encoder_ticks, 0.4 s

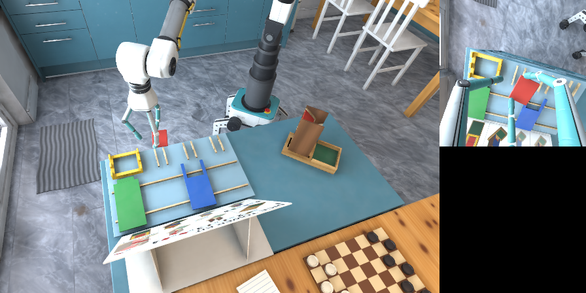R joints 71 133 -106 61 122 -68 -107, -216 -870 874, 1 -3 -100, 90 44 0, 62, tips 0 -32 199, 36 16 201, -38 18 202. Torso joints 298. Base. Camera 166 -1349 1572, -17 60 -78, 93 36 7
2859,3566,838,2739,3439,1271,830,62,0,-32,199,36,16,201,-38,18,202,298,0,0,2048

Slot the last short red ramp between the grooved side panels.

2866,3560,834,2727,3438,1268,826,47,0,-31,199,19,14,199,-20,14,199,298,-35,-17,2070
